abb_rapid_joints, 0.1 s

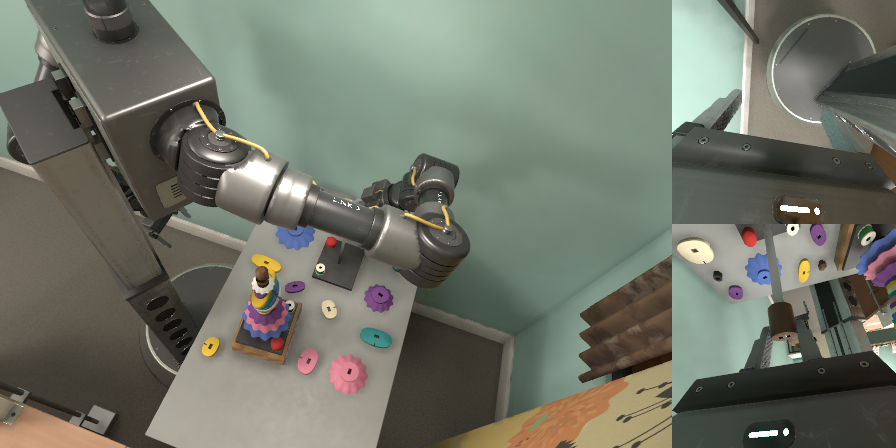R joints 72 54 -93 100 -67 27 10, 394 -274 1044, -37 54 -76, -83 -56 0, 33. L joints -43 4 -15 80 -2 -17 131, 43 164 671, 30 -22 -93, -86 -48 -16, 110. Torso joints 939. Base. Camera -82 -695 1967, 38 38 -84, 80 -60 9
T_ROB_R: MoveAbsJ [71.7,54.1,-92.7,99.6,-67.2,26.8,10.5], vmax, fine, tool0;
T_ROB_R: g_MoveTo 33.1;
T_ROB_L: MoveAbsJ [-43.2,4.3,-14.8,79.9,-1.5,-17.1,130.5], vmax, fine, tool0;
T_ROB_L: g_MoveTo 110.0;
Set_torso [939.4];
Set_base [0.0,0.0,0.0];

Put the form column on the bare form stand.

T_ROB_R: MoveAbsJ [66.8,51.2,-94.6,92.9,-64.0,25.2,5.4], vmax, fine, tool0;
T_ROB_R: g_MoveTo 30.4;
